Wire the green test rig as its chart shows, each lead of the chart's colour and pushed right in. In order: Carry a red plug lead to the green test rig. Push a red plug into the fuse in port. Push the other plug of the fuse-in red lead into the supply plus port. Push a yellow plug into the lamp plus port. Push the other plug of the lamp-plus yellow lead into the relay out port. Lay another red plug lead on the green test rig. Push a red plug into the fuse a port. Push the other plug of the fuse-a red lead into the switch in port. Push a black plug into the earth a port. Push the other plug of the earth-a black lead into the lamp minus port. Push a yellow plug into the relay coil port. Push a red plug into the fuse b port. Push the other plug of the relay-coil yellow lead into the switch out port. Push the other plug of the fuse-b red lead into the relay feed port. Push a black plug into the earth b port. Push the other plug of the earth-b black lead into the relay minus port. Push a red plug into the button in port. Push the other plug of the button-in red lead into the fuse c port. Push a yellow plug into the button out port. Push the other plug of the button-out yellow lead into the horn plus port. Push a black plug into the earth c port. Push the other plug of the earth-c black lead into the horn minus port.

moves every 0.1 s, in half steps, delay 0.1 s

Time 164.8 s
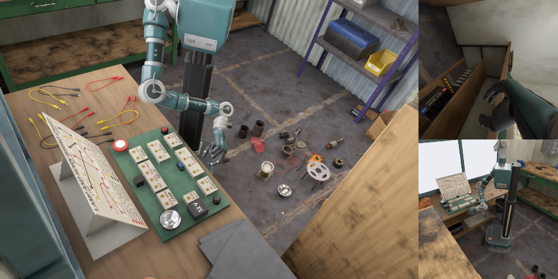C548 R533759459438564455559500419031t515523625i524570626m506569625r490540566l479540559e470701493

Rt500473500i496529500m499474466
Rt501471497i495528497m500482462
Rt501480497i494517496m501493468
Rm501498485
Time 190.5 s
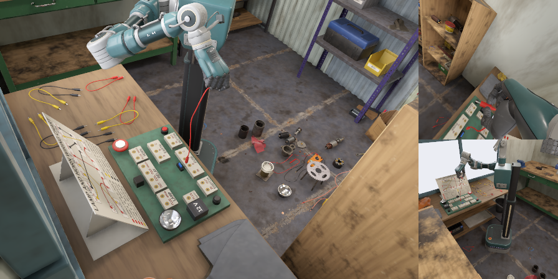C548 R524651444501600501572500431001t518535607i519556608m506546562r490543556l478542550e437646474

R528502495
R527502497
R523500499
R518500498
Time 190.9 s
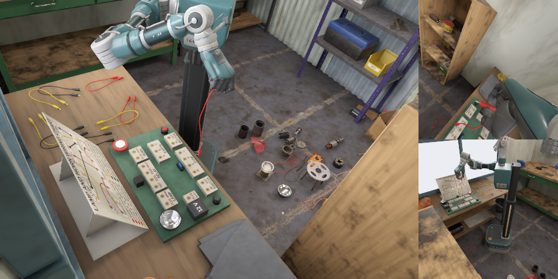C548 R528651443500600501571500430001t518535607i519556608m506546562r490543556l478542550e441645472

R514502497
R512502498
R510502499
R509500501
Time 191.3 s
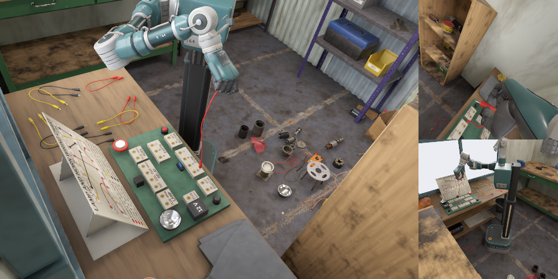C548 R531652442500600500571500430001t518535607i519556608m506546562r490543556l478542550e443645472

hold
R505500502
hold
hold
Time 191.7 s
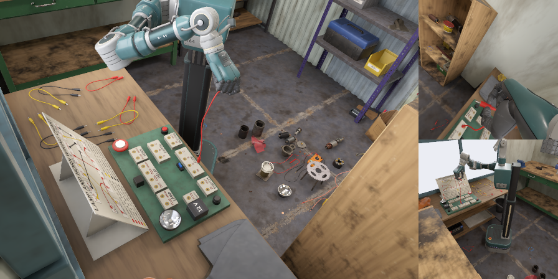C548 R532652442500600500571500430001t518535607i519556608m506546562r490543556l478542550e444645471

R503498503
hold
hold
hold
